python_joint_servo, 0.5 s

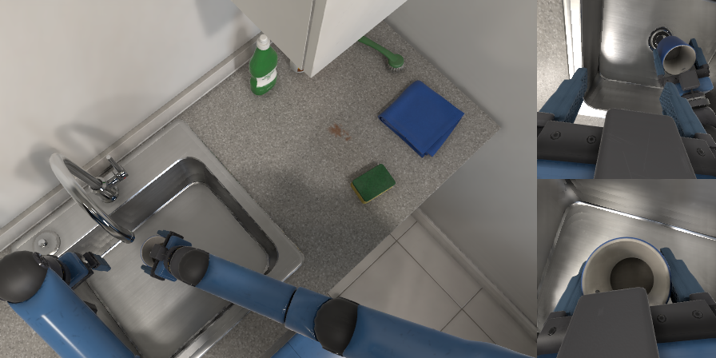R joints -27 34 43 0 -39 0, 686 92 890, 56 28 -78, 45 -89 0, 82. L joints 0 48 64 0 -113 0, 684 216 1096, 0 0 -100, 0 -100 0, 94. Torso joints 782. Camera 417 -33 1978, 20 -19 -96, -66 -75 1
right.servo_j([-0.472, 0.602, 0.753, -0.007, -0.673, 0.005])
right.gripper.move(0.082)
left.servo_j([0.000, 0.842, 1.124, 0.000, -1.966, 0.000])
left.gripper.move(0.094)
torso.move(0.782)

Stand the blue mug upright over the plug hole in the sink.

right.servo_j([-0.473, 0.592, 0.794, -0.008, -0.704, 0.006])
right.gripper.move(0.072)
left.servo_j([-0.001, 0.847, 1.134, 0.000, -1.981, 0.001])
torso.move(0.730)
